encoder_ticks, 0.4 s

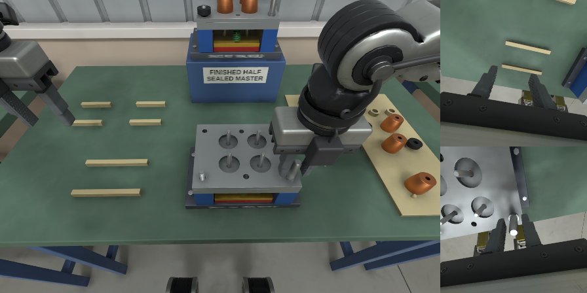R joints 106 44 -101 133 -82 82 87, 300 -128 121, 0 0 -100, 1 -100 0, 28. L joints 133 67 -124 118 -74 88 45, 370 299 173, 0 -1 -100, 0 -100 1, 56. Torso joints 381. Base. Head 0 52. Camera 115 0 419, 62 0 -79, 0 -100 0
3254,2543,898,3566,1120,2982,3042,28,3556,2815,632,3386,1208,3048,2561,56,381,0,0,2048,2049,2639

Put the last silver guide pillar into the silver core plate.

3275,2545,921,3561,1156,3001,3035,28,3556,2816,632,3386,1208,3048,2561,56,381,0,0,2048,2048,2639
